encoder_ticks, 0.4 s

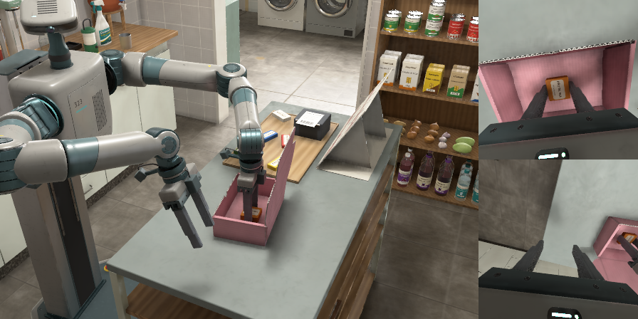R joints 121 54 -119 114 -93 68 -122, 629 -314 181, 35 1 -94, -2 100 0, 75. L joints 88 11 -98 79 -90 82 -111, 659 -3 21, 0 1 -100, -2 100 1, 54. Torso joints 714. Base. Camera 1033 -1204 992, -28 81 -52, 95 31 -1
3423,2658,692,3349,990,2825,664,75,3052,2177,935,2943,1019,2979,782,54,714,0,0,2048

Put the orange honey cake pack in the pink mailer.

3423,2658,692,3349,990,2825,664,75,3052,2176,935,2940,1020,2980,781,72,714,0,0,2048
